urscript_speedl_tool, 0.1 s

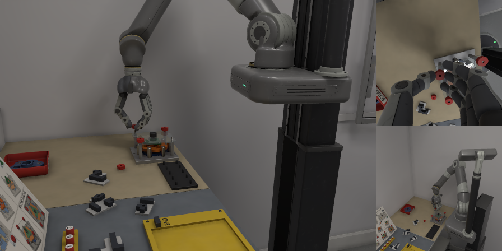R -190 356 1263, 0 100 0, 100 0 -3, 19, tips 0 -20 175, 30 16 177, 0 22 178, -30 14 176. Base. Camera 467, 0 28 96, 100 -2 0

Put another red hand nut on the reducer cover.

speedl(in_tool([-0.001, -0.001, 0.008, 0.00, 0.00, 0.00]), a=5)
rq_move(248)
set_thumb([0.000, 0.000, 0.000])
set_index([0.000, 0.000, 0.000])
set_middle([0.000, 0.000, 0.000])
set_ring([0.000, 0.000, 0.000])
set_base([0.000, 0.000, 0.00])
